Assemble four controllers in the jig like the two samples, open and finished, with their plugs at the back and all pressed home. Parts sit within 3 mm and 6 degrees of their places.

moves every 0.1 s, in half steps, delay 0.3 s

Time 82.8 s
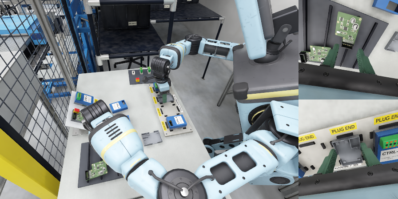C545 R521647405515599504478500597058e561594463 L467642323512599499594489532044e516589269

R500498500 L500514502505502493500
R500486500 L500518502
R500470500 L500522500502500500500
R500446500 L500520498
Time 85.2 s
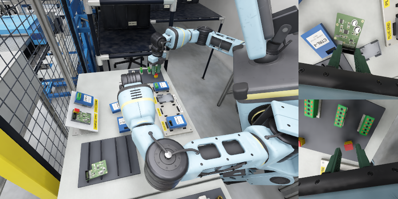C545 R512643459500600500575500566034e583591490 L493639362507600495586491450030e509588291

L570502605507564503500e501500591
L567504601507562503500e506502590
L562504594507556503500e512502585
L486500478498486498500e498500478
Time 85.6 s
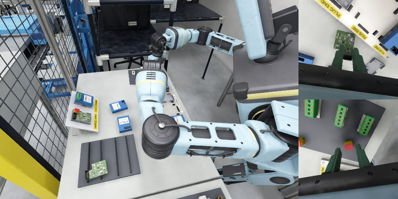C545 R512643459500600500575500566034e583591490 L508639386502600496552496415021e507588311

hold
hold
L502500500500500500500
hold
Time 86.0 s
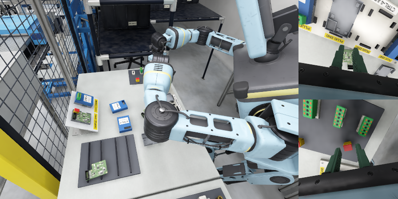C545 R512643459500600500575500566034e583591490 L509639389501600497547496412021e508587313

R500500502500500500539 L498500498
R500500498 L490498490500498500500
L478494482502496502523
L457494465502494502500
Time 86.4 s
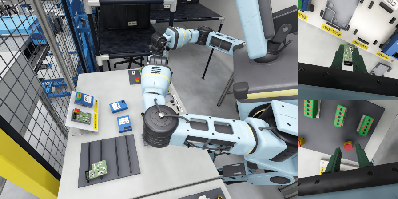C545 R512643459500600500575500566034e583591490 L510639389501600497547496412021e508587313

R500500500500500500471 L442502450502494502500
R500500502 L444520449504494501500
L454532460504494501500
R501500504 L474528478
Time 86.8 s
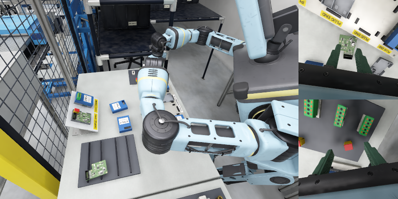C545 R512643459500600500575500566068e583591490 L501639381500600498550498413044e507588306

L491518494
L498508500
hold
hold
